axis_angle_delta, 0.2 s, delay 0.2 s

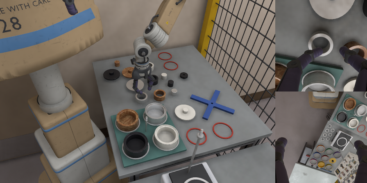R 282 -35 586, 0 0 -100, 0 100 0, 126, tips 0 -74 146, 0 74 147. L 110 352 59, 0 0 -100, 12 99 0, 31, tips 0 44 146, 0 -4 147. Base. Camera 660 -111 740, -57 45 -69, 63 78 -1

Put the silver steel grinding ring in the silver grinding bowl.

right position: 0.0 0.0 0.0; rotation: 0.73 -0.68 -0.04 0.1
left position: 0.0 0.0 0.0; gripper: 2.5; thumb: 0.0 -0.8 0.0; index: 0.0 0.0 0.0
base: 0.0 0.0 0.0
